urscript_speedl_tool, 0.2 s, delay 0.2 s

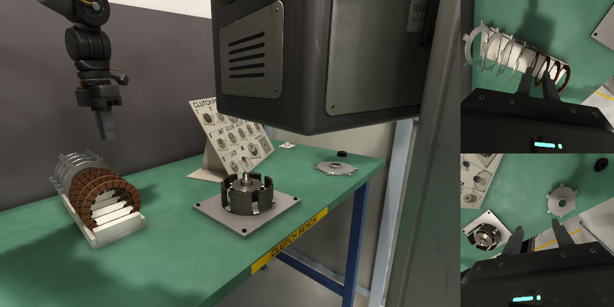R 257 86 811, 0 100 0, 90 0 43, 58. L -316 123 605, 1 100 0, 82 -1 -57, 22. Base. Camera 328, -1 29 96, 100 4 0

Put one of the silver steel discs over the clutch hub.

speedl(in_tool([0.000, 0.000, 0.000, 0.00, 0.00, 0.00]), a=5) # right
rq_move(122) # right
speedl(in_tool([-0.053, -0.065, 0.084, 0.03, 0.02, 0.34]), a=5) # left
rq_move(205) # left
set_base([0.000, 0.000, 0.00])
